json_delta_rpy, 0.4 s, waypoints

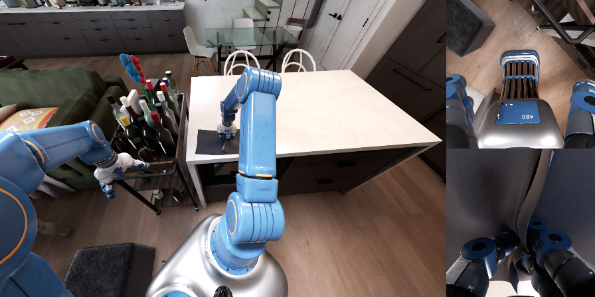R 389 -520 25, 4 4 -100, 77 64 6, 0, tips 0 -12 116, 16 10 121, -15 8 120. L 447 -25 195, 0 0 -100, 0 -100 0, 115, tips 0 72 116, 15 -71 117, -15 -71 117. Camera 27 -57 684, 39 -47 -79, -77 -64 0

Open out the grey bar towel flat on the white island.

{"right": {"position": {"x": -6.6, "y": -5.6, "z": 39.4}, "rotation": {"roll": -2.0, "pitch": 2.5, "yaw": 1.7}, "thumb": {"thumb_x": 0.0, "thumb_y": 9.9, "thumb_z": -6.4}, "index": {"index_x": -0.2, "index_y": -9.8, "index_z": -4.8}, "middle": {"middle_x": 0.1, "middle_y": -7.5, "middle_z": -3.8}}, "left": {"position": {"x": 0.5, "y": -0.6, "z": -0.2}}}
